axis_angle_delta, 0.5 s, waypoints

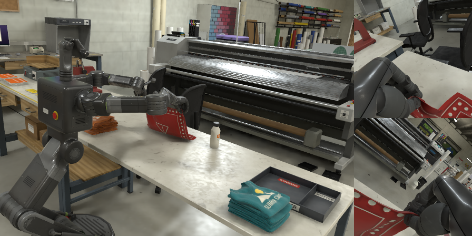R 589 -333 220, 44 -1 -90, 90 -1 44, 0, tips 16 40 124, 22 51 126, 4 49 126, -13 47 122, -27 49 109. L 589 -15 219, 44 -1 -90, -50 -83 -24, 0, tips 12 -40 124, 21 -49 125, 3 -51 126, -13 -47 122, -28 -49 109. Base. Camera -858 -1490 778, 73 60 -31, 65 -76 6

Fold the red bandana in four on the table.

right position: -4.7 0.2 -4.5; rotation: 0.02 1.00 0.02 2.6; thumb: 0.3 2.8 -1.3; index: -0.3 -2.0 -0.9; middle: 0.1 -1.0 -0.6; ring: 0.0 0.0 0.0; little: 0.0 0.1 0.0
left position: -4.6 0.1 -4.3; rotation: 0.05 1.00 0.00 2.6; thumb: 0.6 -2.8 -1.3; index: -0.2 1.6 -0.7; middle: 0.1 1.0 -0.5; ring: 0.0 0.0 0.0
base: 0.0 0.0 0.0
